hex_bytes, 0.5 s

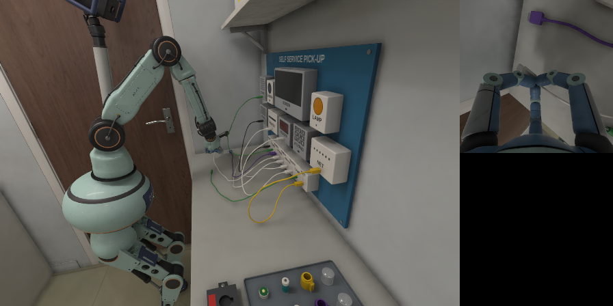R -129 484 1102, 3 79 61, -12 61 -78, 2, tips 0 -10 130, 8 3 133, -8 3 133. Base. Camera 539, -4 42 91, 100 9 0

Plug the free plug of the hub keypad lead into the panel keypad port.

6F29922E476A8C1AACFFF80080F8017F47F97FE800800800800800800
